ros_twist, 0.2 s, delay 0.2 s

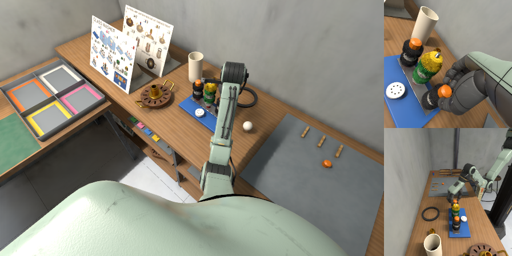R 622 334 159, 0 -1 -100, 89 46 0, 35, tips 19 29 149, 30 84 149, 8 83 149, -14 48 79. Base. Camera 83 48 767, 42 38 -82, 67 -74 0

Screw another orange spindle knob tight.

twist: {linear: {x: 0.000, y: 0.003, z: 0.001}, angular: {x: 0.03, y: -0.04, z: 0.66}}
gripper: {position: 0.027}
thumb: {thumb_x: 0.000, thumb_y: 0.015, thumb_z: 0.000}
index: {index_x: 0.000, index_y: -0.010, index_z: 0.000}
middle: {middle_x: 0.000, middle_y: -0.015, middle_z: 0.000}
ring: {ring_x: 0.000, ring_y: 0.000, ring_z: 0.000}
cmd_vel: {linear: {x: 0.000, y: 0.000}, angular: {z: 0.00}}
